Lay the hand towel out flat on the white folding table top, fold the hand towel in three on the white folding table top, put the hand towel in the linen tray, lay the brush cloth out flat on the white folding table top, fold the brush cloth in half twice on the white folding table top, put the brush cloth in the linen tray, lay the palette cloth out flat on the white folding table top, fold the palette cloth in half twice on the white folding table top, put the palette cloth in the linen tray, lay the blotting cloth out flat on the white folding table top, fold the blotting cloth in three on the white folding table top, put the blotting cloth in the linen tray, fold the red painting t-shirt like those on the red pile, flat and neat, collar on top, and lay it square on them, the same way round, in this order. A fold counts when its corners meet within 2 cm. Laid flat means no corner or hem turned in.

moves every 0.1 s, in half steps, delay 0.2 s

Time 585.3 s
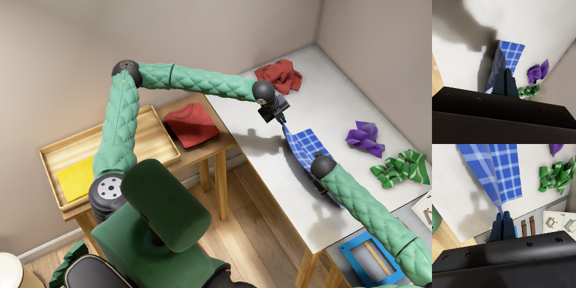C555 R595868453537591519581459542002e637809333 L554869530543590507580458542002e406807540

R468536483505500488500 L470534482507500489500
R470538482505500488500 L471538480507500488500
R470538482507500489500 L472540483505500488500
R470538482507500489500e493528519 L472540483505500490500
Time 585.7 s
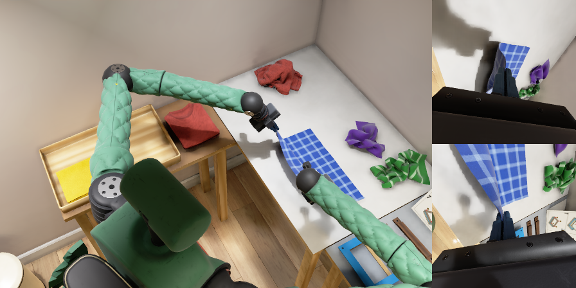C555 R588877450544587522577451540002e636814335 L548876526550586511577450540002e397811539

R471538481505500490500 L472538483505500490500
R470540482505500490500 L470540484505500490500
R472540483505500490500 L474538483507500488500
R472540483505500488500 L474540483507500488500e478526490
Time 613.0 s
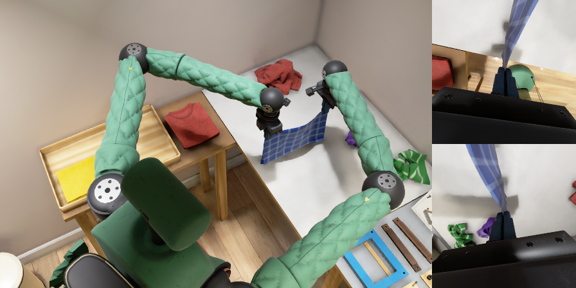C555 R596857534500600500454500589003e609794407 L537857504500600500546500411003e417787540

R505514488 L503514489
R508530479502500501500e503524497 L507530481502500501500
R515536473507500504500 L511536474507500504500
R518526470510500505500 L515530468510500505500
R516522464510500505500 L518522461510500505500
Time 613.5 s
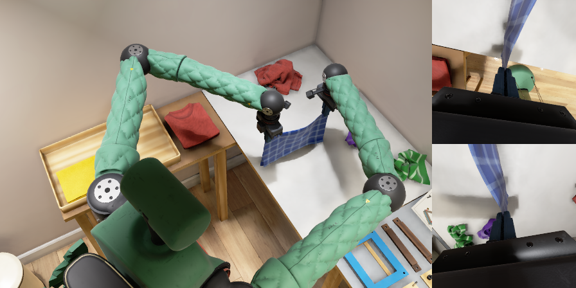C555 R596861532500600500454499589003e610796405 L538860502500600500546500411003e419788540

R517518459510500505500 L517518459510500505500
R521516458510500505500 L517516459512500505500
R521516460510500505500 L519516459510500505500
R520520461511500507500e521528460 L521520460510500505500
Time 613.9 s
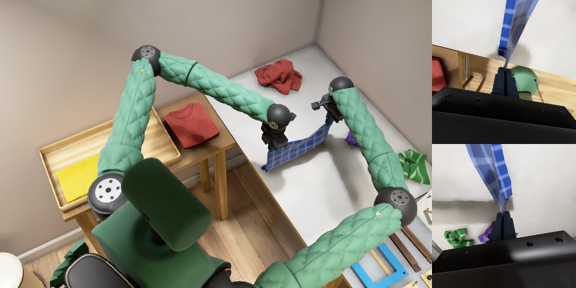C555 R600867526496600508454492588003e617800395 L542866495496600507546508411003e429790539

R518522461511500507500 L520522463510500505500
R518524461512500507500 L520524463512500505500
R516526464512500507500 L518524463512500505500
R514528464512500507500 L516526464512500507500
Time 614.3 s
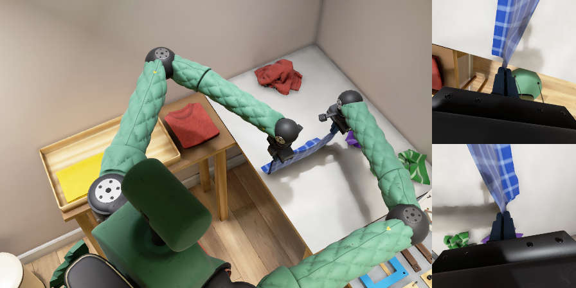C555 R604871518492599515455483588003e624804383 L546871487492599515545517412003e441790537

R513528467512500505500 L514530464512500507500e569510479
R515530466512500505500e510534464 L515532466512500507500
R514528471512500507500 L516530470512500505500e563516479
R513524473512500507500 L517528472512500505500
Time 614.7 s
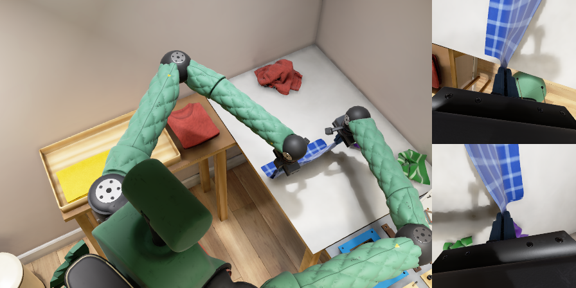C555 R608878510488596524456473586003e629811371 L550877480488596523544526414003e455791534

R510538470512500507500 L510538470512500507500
R514530471512500507500 L513528473512500507500
R514532469512500507500 L512530469512500507500
R512532471515500508500 L512530471514500506500
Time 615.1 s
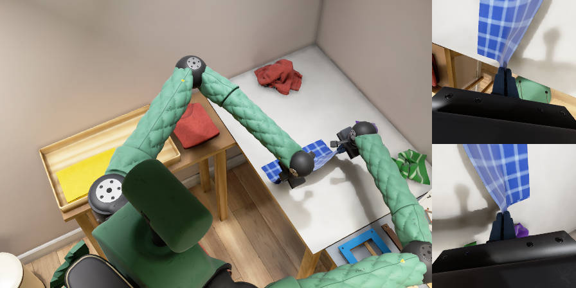C555 R611884504483593532457464583003e631816361 L553885474483593532543536417003e468794529

R511534474515500508500e500538465 L512534469514500506500
R510532472515500508500 L510532472514500506500
R510530472514500506500 L509534474515500508500
R510536472514500506500 L511534474515500508500
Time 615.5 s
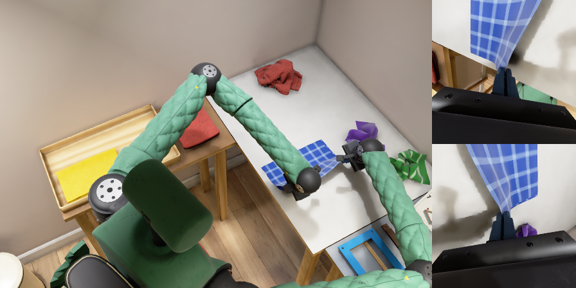C555 R614892498478589541459454579003e633823350 L556892467479589541541546421003e480797523

R511532474514500506500 L513532473512500507500
R511530474512500507500 L511530474512500507500
R508530472512500507500 L509530474512500505500
R506518484 L506518484509502502500
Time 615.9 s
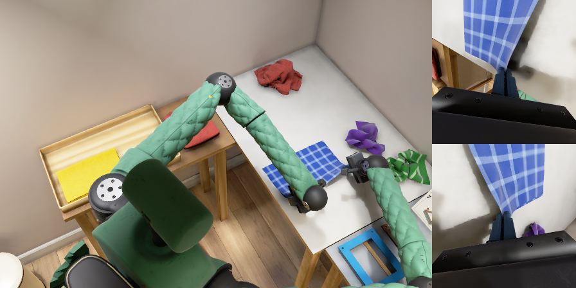C555 R617900492474583550462444573003e633830340 L559900462474583549538556426003e492801515

R500504494
R496496501500500500500 L496498499500500500500
hold
hold
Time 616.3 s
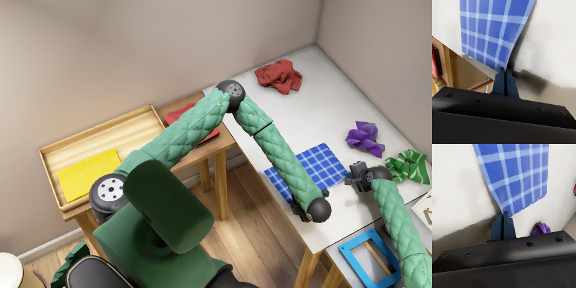C555 R619904489471579555464438570003e632834335 L561904458472579555536561430003e498804510

hold
R498496499500500500515 L499496498500500500514
R498496499500500500507 L498496501500500500507
hold
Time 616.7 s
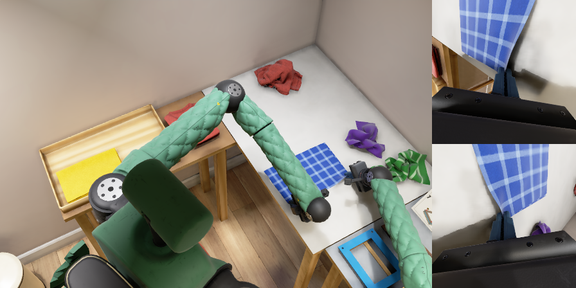C555 R619904489471579554464439570003e632834334 L561904458472579554536561430003e499804510

hold
R496496501500500500507 L498498499500500500506
hold
hold
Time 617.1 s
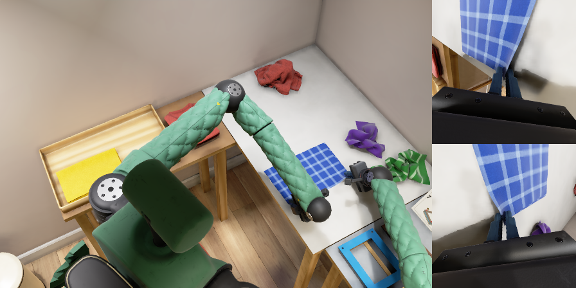C555 R619904489471579554464438570009e632834334 L561904458472579554536561430009e498804510

hold
R500494494 L499492496e508498493
R504484486 L503480489e519470486
R509472481 L507470481e527456479
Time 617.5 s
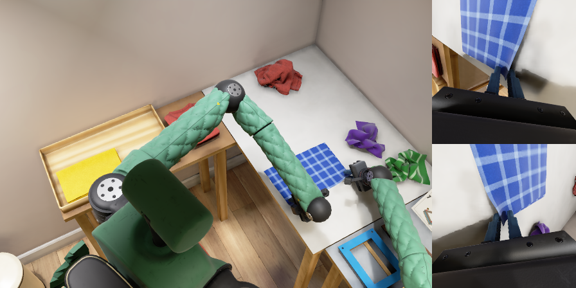C555 R619904489471579555464438570016e632835335 L561904458472579554536561430016e499804510

R509464481 L509464481
R507470481e505494494 L506468479
R507466483 L507466483
R506474486 L504476486
